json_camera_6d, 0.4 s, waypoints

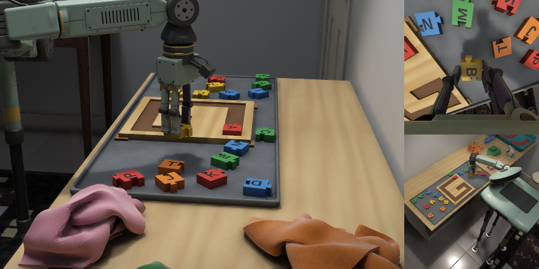R -51 -26 1338, -1 94 34, -55 28 -79, 42. Base. Camera 517, 1 -94 -34
{"arm": {"position": [-0.051, -0.026, 1.338], "rotation": [0.833, 0.200, -0.516, -0.553, 0.279, -0.785], "gripper": 0.042}, "base": [0.000, 0.000, 0.000]}

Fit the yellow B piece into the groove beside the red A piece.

{"arm": {"position": [-0.030, -0.035, 1.365], "rotation": [0.968, 0.100, -0.229, -0.249, 0.323, -0.913], "gripper": 0.033}, "base": [0.000, 0.000, 0.000]}
